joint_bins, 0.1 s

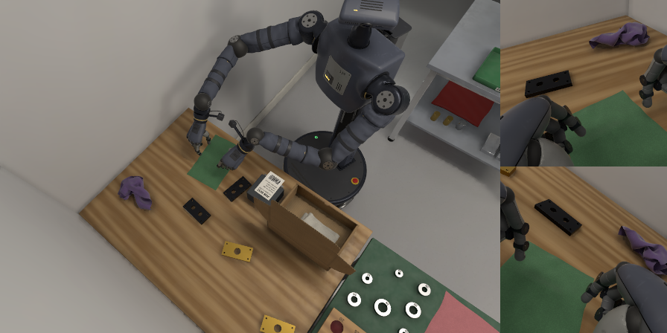R joints 66 38 -74 72 75 -47 9, 670 -182 76, -6 14 -99, 91 41 0, 33, tips 15 14 124, 15 80 126, 6 43 74, -10 40 66, -21 39 60. L joints 39 -1 -45 81 2 -72 74, 629 -75 74, 14 -43 -89, -95 -31 0, 34, tips 15 -14 125, 15 -80 126, 6 -44 75, -10 -40 66, -21 -39 59. Torso joints 722. Base. Camera 854 594 1386, -21 -40 -89, -84 55 -5

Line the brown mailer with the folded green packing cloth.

127 127 129 124 133 129 119 88 128 128 128 128 128 128 128 128 128 128 128 128 128 128 128 128 128 124 127 126 129 136 89 128 128 128 128 128 128 128 128 128 128 128 128 128 128 128 129 128 128 128
